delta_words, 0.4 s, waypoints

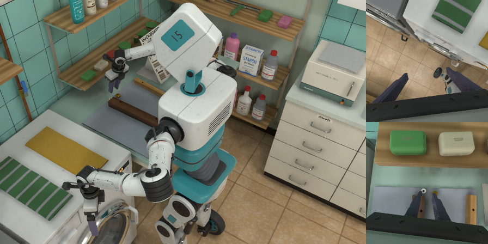R -325 1355 1605, -23 96 18, 62 0 78, 34. L -278 1307 770, 0 100 -1, -9 1 100, 128. Base. Camera 2254, 3 71 71, 100 -5 0

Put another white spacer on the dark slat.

R left 28 down 56 away 2 tipaway 1 ccw 3 tipleft 1 L right 0 B500500500
